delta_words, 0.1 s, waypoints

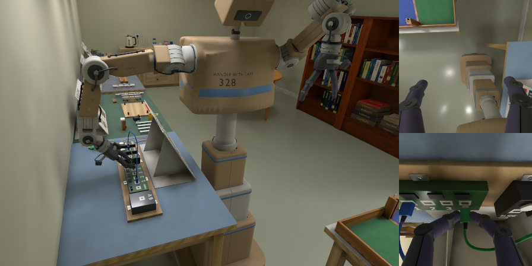R -281 644 1004, 64 72 28, -36 -4 93, 11, tips 0 -15 146, 0 12 146. L 434 255 887, 0 100 0, -93 0 -36, 126, tips 0 75 146, 0 -74 147. Base. Camera 705, 2 43 90, 100 -4 0

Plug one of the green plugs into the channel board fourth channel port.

R down 2 near 1 close 9t500507498i500490496 L near 1 tipaway 0 B500500500
